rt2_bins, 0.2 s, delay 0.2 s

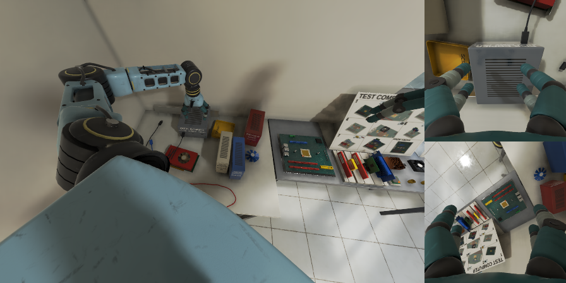R 554 -173 426, 0 0 -100, 0 100 0, 112, tips 19 -66 131, 19 66 131, -19 66 131, -19 -66 131. L 429 422 157, 0 1 -100, -55 83 1, 74, tips 19 45 131, 19 -45 131, -19 -45 131, -19 45 131. Base. Head 40 58. Camera 107 46 689, 40 34 -85, 64 -77 0

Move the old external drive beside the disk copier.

0 128 128 128 128 128 128 0 128 128 128 128 128 128 128 128 128 128 128 128 138 91 128 128 128 127 86 128 128 128 128 128 128 128 128 128 128 128 128 128 128 128 128 128
